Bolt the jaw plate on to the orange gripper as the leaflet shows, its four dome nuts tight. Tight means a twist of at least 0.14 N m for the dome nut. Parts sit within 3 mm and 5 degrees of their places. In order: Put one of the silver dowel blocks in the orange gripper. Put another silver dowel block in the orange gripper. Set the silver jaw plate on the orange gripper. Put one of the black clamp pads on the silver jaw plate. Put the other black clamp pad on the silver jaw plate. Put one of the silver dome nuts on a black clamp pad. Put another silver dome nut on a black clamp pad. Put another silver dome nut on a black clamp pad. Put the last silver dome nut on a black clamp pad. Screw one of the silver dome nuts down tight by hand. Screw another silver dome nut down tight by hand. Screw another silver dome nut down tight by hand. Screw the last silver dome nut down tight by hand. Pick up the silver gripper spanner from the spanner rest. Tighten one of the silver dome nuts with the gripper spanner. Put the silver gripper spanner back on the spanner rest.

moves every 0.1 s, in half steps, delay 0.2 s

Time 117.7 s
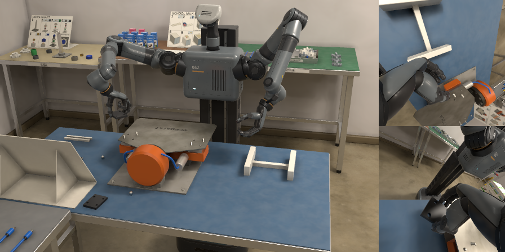C524 R413699742497600497582504557054t517509623i527580625m506579624r487542557e404638812 L553700690404514477481404521034t517478624i526428625m506428624r485428621e619601756

R529490440489536503500
R529496436487536502500
R532500433488536500500
R531502430490536497500
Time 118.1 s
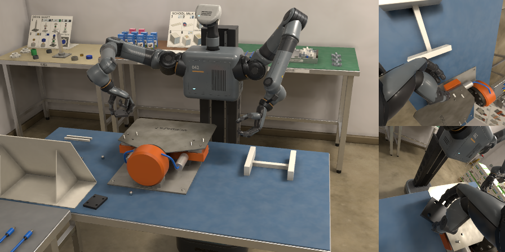C524 R418694731494600493595508531054t517509623i527580625m506579624r487542557e403639809 L553700690404514477481404521034t517478624i526428625m506428624r485428621e619601756

R531504430494536494500
R530504432497536493500e495518466
R528508438502536492500
R524514445508534491500
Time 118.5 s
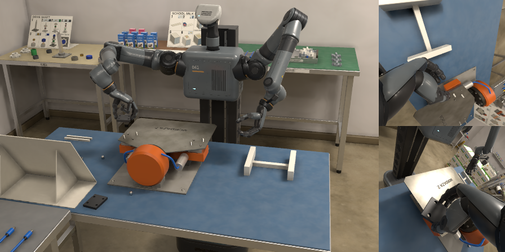C524 R424694716494599489600506504054t517509623i527580625m506579624r487542557e401644803 L553700690404514477481404521034t517478624i526428625m506428624r485428621e619601756

R518522459512530491500
R509528473511524493500
R505528489508514495500
R502522497
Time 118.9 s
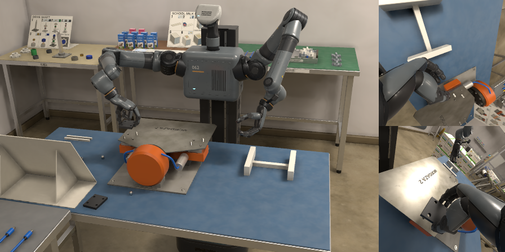C524 R430697704499600496598500479054t517509623i527580625m506579624r487542557e400649795 L553700690404514477481404521034t517478624i526428625m506428624r485428621e619601756

R500512500
R500504500500500500500
hold
hold
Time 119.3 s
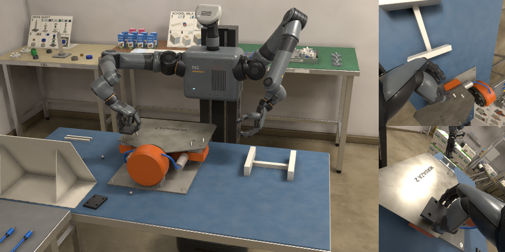C524 R430702702501600499596498473054t517509623i527580625m506579624r487542557e400651793 L553700690404514477481404521034t517478624i526428625m506428624r485428621e619601756

hold
R502502501
R503506499498498499500
R503508499
R501508498498498499500
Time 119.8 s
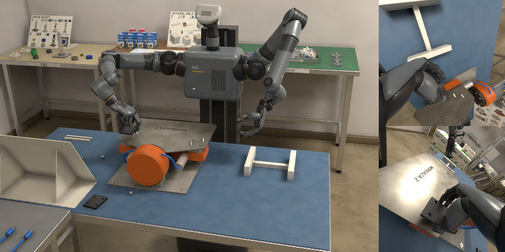C524 R430702702502600499596498473054t517509623i527580625m506579624r487542557e400651793 L553700690404514477481404521034t517478624i526428625m506428624r485428621e619601756

R501508498499498502500
R502510501
R502510501
R500508500
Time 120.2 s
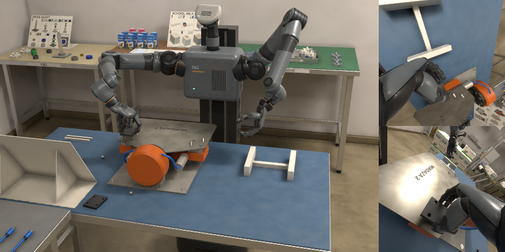C524 R430704702502600498597498475054t517509623i527580625m506579624r487542557e400652793 L553700690404514477481404521034t517478624i526428625m506428624r485428621e619601756

R500504500
hold
hold
hold
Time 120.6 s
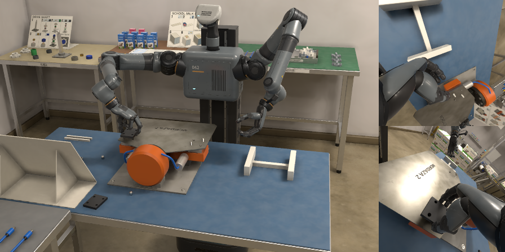C524 R431706702501600498597498475054t517509623i527580625m506579625r487542557e400653793 L553700690404514477481404521034t517478624i526428625m506428624r485428621e619601756

R500504500
R500508500
R500508500
R500506500
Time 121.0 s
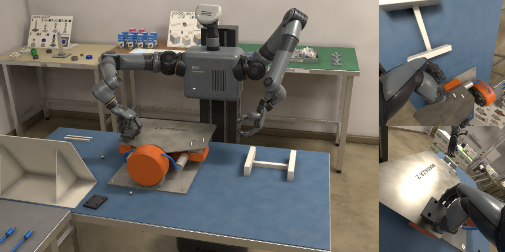C524 R431706702501600498597498475054t517509623i527580625m506579625r487542557e400653793 L553700690404514477481404521034t517478624i526428625m506428624r485428621e619601756

R500506500
R500508500
hold
hold
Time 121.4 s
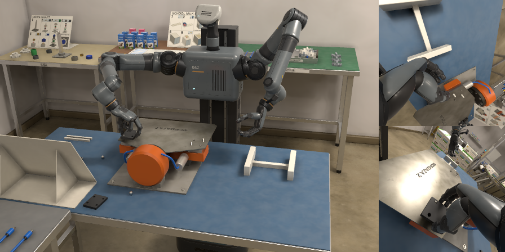C524 R431708702501600498597498475054t517509623i527580625m506579625r487542557e400653793 L553700690404514477481404521034t517478624i526428625m506428624r485428621e619601756

hold
R500502500
R500506500
hold
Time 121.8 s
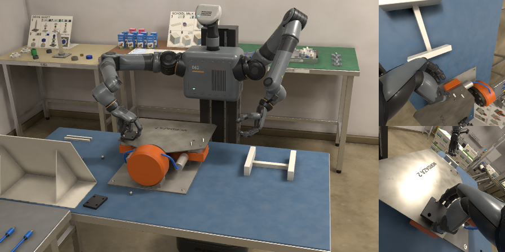C524 R430709702501600498597498475054t517509623i527580625m506579625r487542557e400654793 L553700690404514477481404521034t517478624i526428625m506428624r485428621e619601756

hold
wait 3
R500502500t500513499i500494499m500493499
Rt500499500i500499500m500499500
Ri500501500m500501500
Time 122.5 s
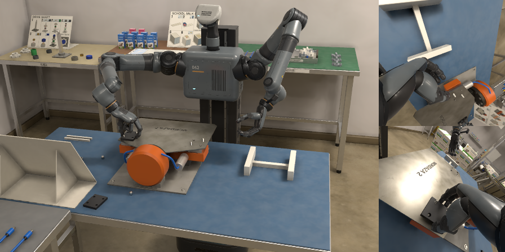C524 R430709702501600498597498475054t517509623i527580625m506579625r487542557e400654793 L553700690404514477481404521034t517478624i526428625m506428624r485428621e619601756

Rt500499500i500502500m500502500
Rt500499500i500502500m500502500
Rt500498500i500503500m500503500
Rt500493500i501509500m500511500r500499504
Ri501509500m500514500r500498506
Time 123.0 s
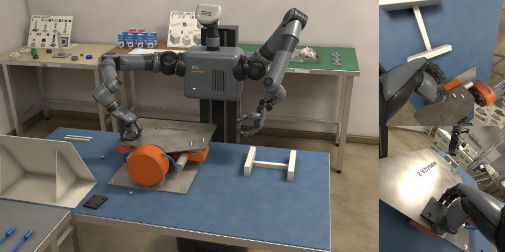C524 R430709702501600498597498475059t517506623i527582625m506581625r487542557e400654793 L553700690404514477481404521034t517478624i526428625m506428624r485428621e619601756

Rt500497500m500513500r500498506
Rm500508499r500499506
R500488500t500501500r500500504
R500470500m500498500
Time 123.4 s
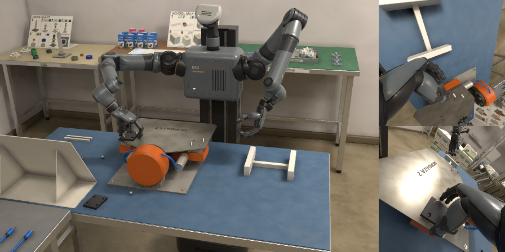C524 R430709702501600498597498475076t517500623i528591625m506594625r487540562e400654793 L553700690404514477481404521034t517478624i526428625m506428624r485428621e619601756

R500450500m500495501
R500438500m500495501r500500501
R501442498
R500460500e501484494
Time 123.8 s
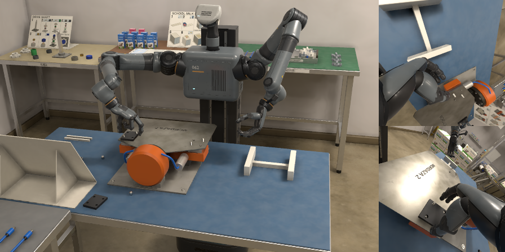C524 R430704702501600498597498475076t517501623i528592625m506595624r487540566e400652793 L553700690404514477481404521034t517478624i526428625m506428624r485428621e619601756

R498478499
hold
hold
hold
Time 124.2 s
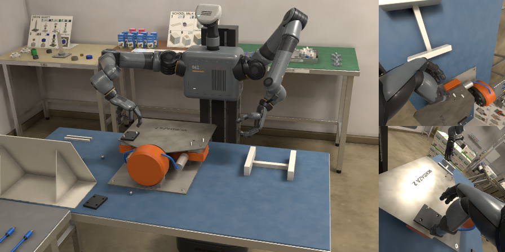C524 R431695702501600498597498475074t517501623i528592625m506593625r487540567e401649793 L553700690404514477481404521034t517478624i526428625m506428624r485428621e619601756

B504500500
B516500500
B530500500
B537500500
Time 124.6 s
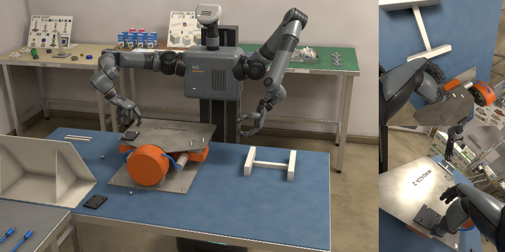C524 R430694701501600498597498475074t517501623i528592625m506593625r487540567e400649792 L552700689404514477481404521034t517478624i526428625m506428624r485428621e619601755

B532500500
B518500500
hold
hold
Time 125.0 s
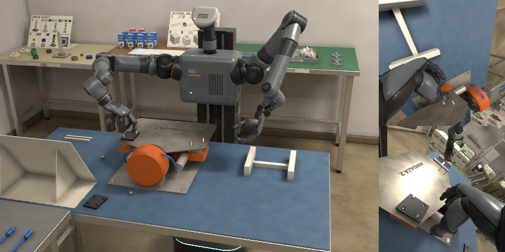C524 R426696686502600499597498475074t517501623i528592625m506593625r487540567e397649780 L548701674404515477481404520034t517478624i526428625m506428624r485428621e615601743

hold
hold
hold
hold
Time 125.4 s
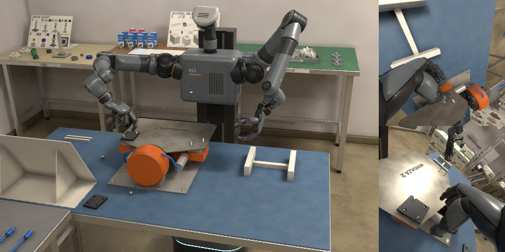C524 R426694689501600498597498475074t517501623i528592625m506593625r487540567e396649779 L549700676404514477481404521034t517478624i526428625m506428624r485428621e615601742

hold
hold
hold
R500502500496508502500t500499500i500502500m500501500
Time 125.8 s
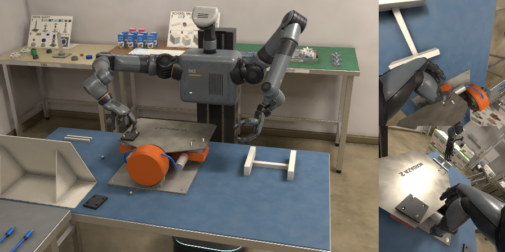C524 R426694688501600498597498475074t517501623i528592625m506593625r487540567e396649779 L548700675404514477481404521034t517478624i526428625m506428624r485428621e615601741

R501502503490516505500t500493500i501508500m500507500
R502498508484522507500t500491500i501510500m500510500
R504498509480528506500t500492500
R502500504479532504500
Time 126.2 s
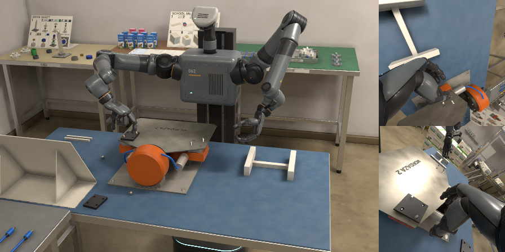C524 R426695688499600494595499467084t517497624i528597625m506597625r487540567e396647782 L548701675404514477481404521034t517478624i526428625m506428624r485428621e615601742

R501500498480534502500
R498500492480532502500
R497502486481532500500
R495502478479532499500
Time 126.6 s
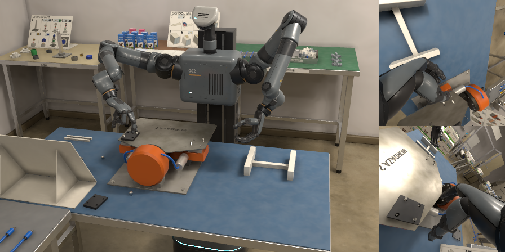C524 R426695688492598481584496446094t517491623i529602625m506602625r487540567e399640794 L548700675404514477481404521034t517478624i526428625m506428624r485428621e615601742

R491502469479532499500
R488502458479532496500
R486502450479532496500
R484502434481532493500
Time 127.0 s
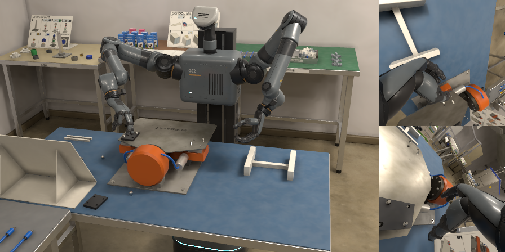C524 R424695682487594469569486429095t517491623i529602625m506602625r487540567e400636799 L548700675404514477481404521034t517478624i526428625m506428624r485428621e615601742

R481502420485534491500
R475504406487534487500
R472504396488534488500
R469508392488534488500
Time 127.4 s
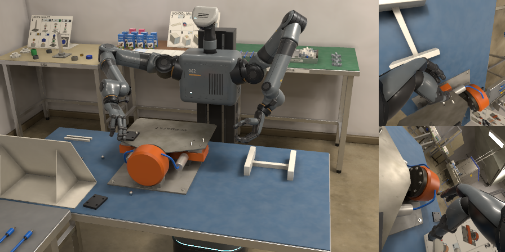C524 R421695667485591461549473417095t517491623i529602625m506602625r487540567e398644793 L548700675404514477481404521034t517478624i526428625m506428624r485428621e615601742

R470510391487534490500
R472522396488534488500e517584414
R473532402492534486500
R476544415498534485500
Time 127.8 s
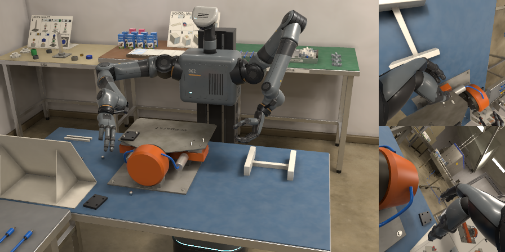C524 R414696645484589458525463411095t517491623i529602625m506602625r487540567e396663776 L548700675404514477481404521034t517478624i526428625m506428624r485428621e615601742

R480554429505534484500
R482558440510532483500
R486556447515530483500
R487552452520530486500
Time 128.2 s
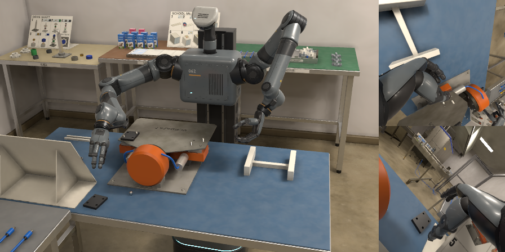C524 R409706628487592463498462408095t517491623i529602625m506602625r487540567e402676759 L548700675404514477481404521034t517478624i526428625m506428624r485428621e614601742

R488552455523528486500
R488548458524526487500
R490542463526524488500
R493536470526522492500
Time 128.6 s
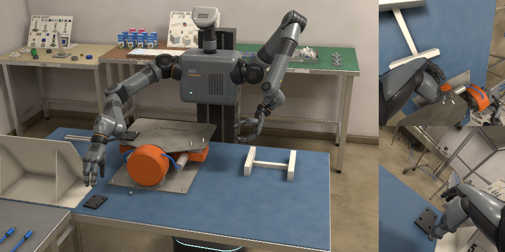C524 R406717618493597478475477406095t517491623i529602625m506602625r487540567e412680744 L548700675404514477481404521034t517478624i526428625m506428624r485428621e614601742

R493530477522518495500
R497524486516512496500
R500518493508506498500
R501510498503502499500
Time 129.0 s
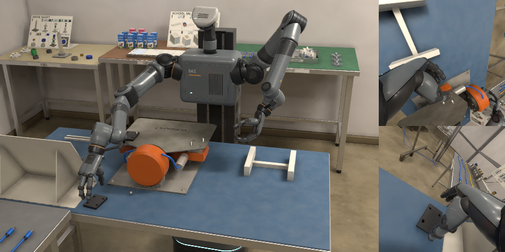C524 R404725613499600496461496408095t517491623i529602625m506602625r487540567e426677728 L548700675404514477481404521034t517478624i526428625m506428624r485428621e614601742

R499504502
hold
hold
hold
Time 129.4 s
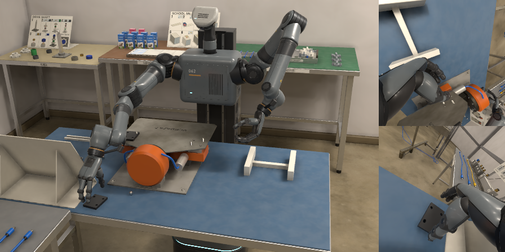C524 R404727612500600498459498409095t517491623i529602625m506602625r487540567e431676724 L548700675404514477481404521034t517478624i526428625m506428624r485428621e614601742

R499510502
R498520503
R498530503
R498534503
R498534503
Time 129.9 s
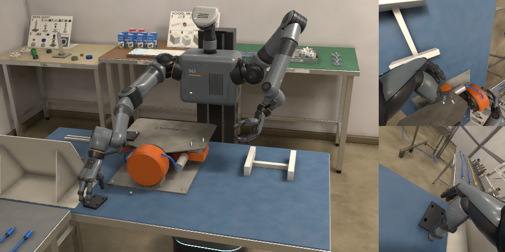C524 R404730613500600498459498409095t517491623i529602625m506602625r487540567e431677725 L548700675404514477481404521034t517478624i526428625m506428624r485428621e614601742

R499528502
R502520501
R500512500
hold
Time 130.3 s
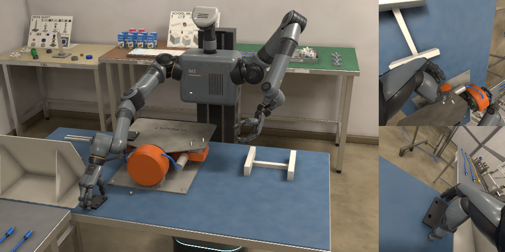C524 R404737613500600498459498409095t517491623i529602625m506602625r487540567e433679724 L548700675404514477481404521034t517478624i526428625m506428624r485428621e614601742

hold
hold
hold
hold
Rt500508501i500495500m500495500
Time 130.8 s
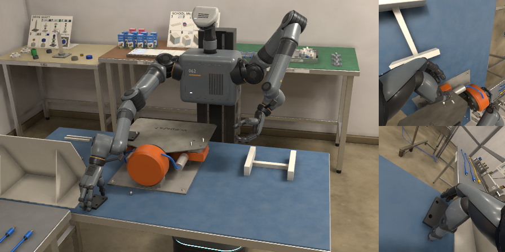C524 R404737613499600497459497409094t517491623i529602625m506602625r487540567e434680724 L548700675404514477481404521034t517478624i526428625m506428624r485428621e614601742

hold
hold
Rt501500500i500496500m500494501
Rt500499500i500495500
Rm500494500
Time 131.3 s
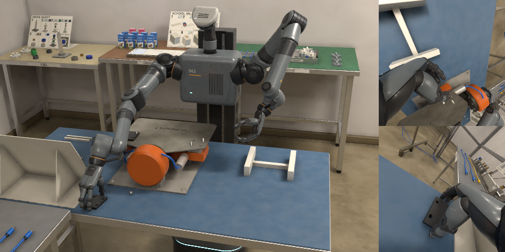C524 R404737613499600498459497409085t517496624i528596625m506600624r487540567e434680724 L548700675404514477481404521034t517478624i526428625m506428624r485428621e615601742

Ri500496500
Ri500496500m500495500
Ri500495500m500494501
Ri500495500
Ri500501500m500495500
Ri500501500m500495500
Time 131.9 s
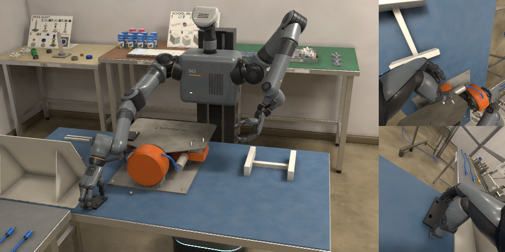C524 R404737613499600497459497409081t517495624i528591625m506595624r487540567e434680724 L548700675404514477481404521034t517478624i526428625m506428624r485428621e615601742

Rm500495500
R501506503m500495500
Rm500495500
Rm500495500
Rt500502500i500499500m500499500
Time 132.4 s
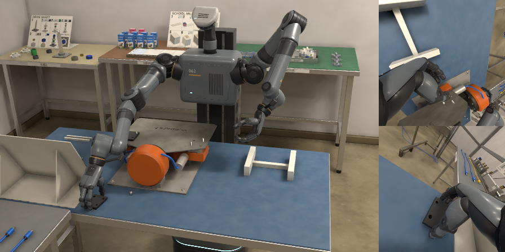C524 R404737613499600497459497409079t517495623i528591625m506591624r487540567e434680724 L548700675404514477481404521034t517478624i526428625m506428624r485428621e614601742

Rt500511501i500495500m500495500r500500499
Rt501520502i499490500m500491500r500500497
Rt501526501i499487500m500487499
Rr500500497
Rt501525501i499487500m500486499r500500497
Rr500500497
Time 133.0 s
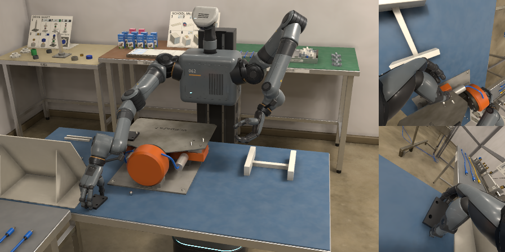C524 R404737613499600498459498409075t516498624i527589625m506589624r487540564e434680724 L548700675404514477481404521034t517478624i526428625m506428624r485428621e614601742

Rr500500497
hold
Rr500501497
hold
hold
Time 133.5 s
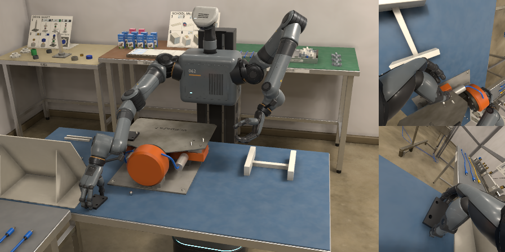C524 R404737613499600498459497409074t516498624i527589625m506589624r487540560e434680724 L548700675404514477481404521034t517478624i526428625m506428624r485428621e614601742

Rr500501499
hold
hold
Rr500501499
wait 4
R501504503
R501498503
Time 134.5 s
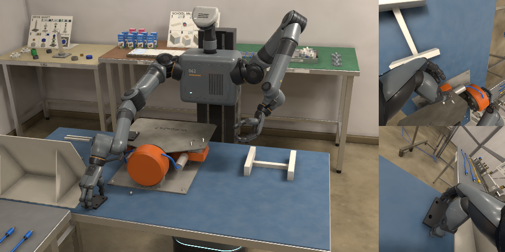C524 R404737613499600498459497409074t516498624i527589625m506589624r486543556e434680724 L548700675404514477481404521034t517478624i526428625m506428624r485428621e614601742

R502482504499500502500
R508460507492500502500
R515434514481500505500e425504555
R524414522474498508500e418498570
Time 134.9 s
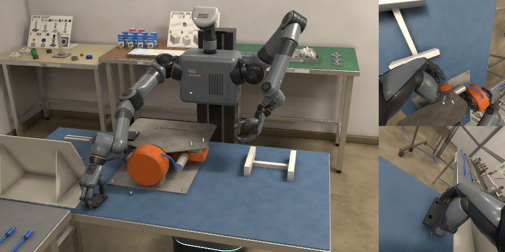C524 R404735613498600497459496409074t516498624i527588625m506589625r486543556e432680725 L548701675404514477481404521034t517478624i526428625m506428624r485428621e614601742

R533404527470496510500
R537400527470496507500
R538398526473498507500t503526501
R537396525475498506500
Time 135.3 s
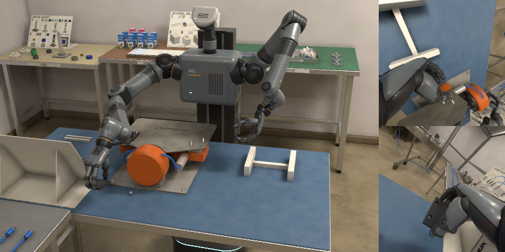C524 R409716617491597477462476411074t516498624i527588625m506588625r486543556e416681739 L548700675404514477481404521034t517478624i526428625m506428624r485428621e615601742

R535394524479498504500
R534394525484496504500e479474520
R535394524486496503500e482466510
R535392524490498501500
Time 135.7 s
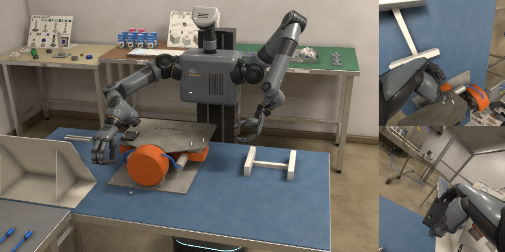C524 R417694622488591461464459416074t517498624i527588625m506588625r486543556e409679748 L548700675404514477481404521034t517478624i526428625m506428624r485428621e615601742

R533394522494498499500
R533394522
R538396526498496499500t501526500m500488498
R547402531501496498500e499456490
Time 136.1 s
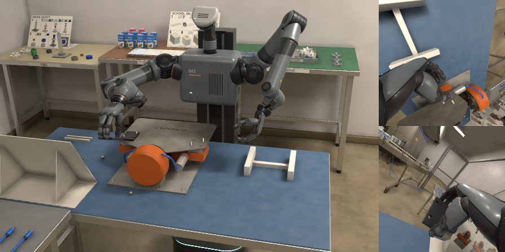C524 R424671627488588454466453418074t517497624i527588625m506588625r486543556e406673749 L548700675404514477481404521034t517478624i526428625m506428624r485428621e615601742

R558422540502496497500
R574448552503498495500
R586476559503496495500
R589490561503496495500
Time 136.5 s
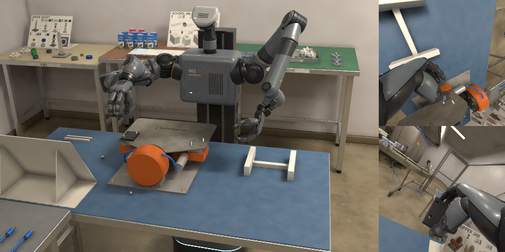C524 R436653635491588454468454417074t517498624i527588625m506588625r486543556e406664747 L548700675404514477481404521034t517478624i526428625m506428624r485428621e615601741

R591496562504496493500e506498490
R592498565505496491500e508496486
R592500565505496491500e511498481
R591498562502496492500
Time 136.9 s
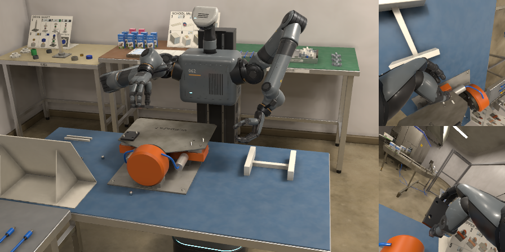C524 R455651648496590456468457416074t517498624i527588625m506588625r486543556e407664746 L548700675404514477481404521034t517478624i526428625m506428624r485428621e615601741

R593500563505496491500
R593498563507496492500t500526501
R589510558511496493500
R583532555516496496500
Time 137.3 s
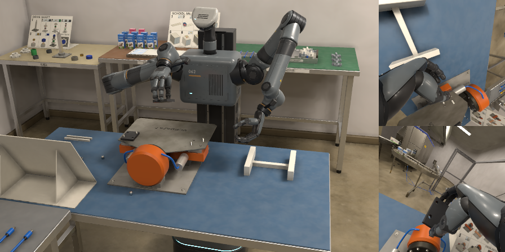C524 R475651662502591458468461414074t517498624i527588625m506588625r486543556e410664740 L548700675404514477481404521034t517478624i526428625m506428624r485428621e614601742

R570558547520496498500
R554582535521496501500e526522481
R540596527521498501500e517528492
R535602524521498504500e516532493
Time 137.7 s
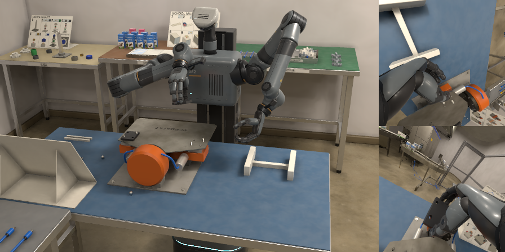C524 R492661672506595469470472409074t516497624i527588625m506588624r486543556e418665732 L548700675404514477481404521034t517478624i526428625m506428624r485428621e614601742

R535602524521496504500e519534493
R536600522523496505500e517520492
R532596520522498506500e513502489
R526584516519498507500t503526501e513502489
